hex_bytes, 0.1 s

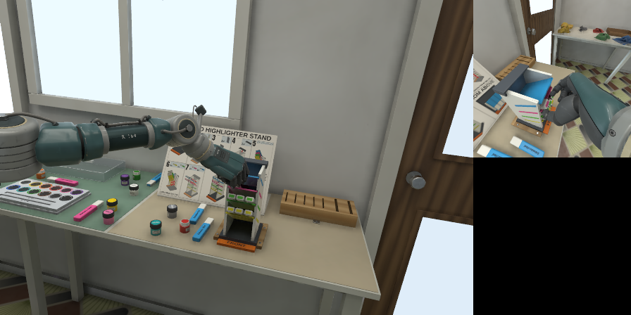R 16 326 785, 16 83 53, 98 -4 -22, 20, tips 15 22 124, 15 72 125, 6 43 74, -10 40 66, -21 39 59. Base. Camera 542, 3 32 95, 100 -8 0

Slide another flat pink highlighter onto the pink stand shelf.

7C57D07708247E87B1C8A8027F1800801811801800800800800800800800800800800800800
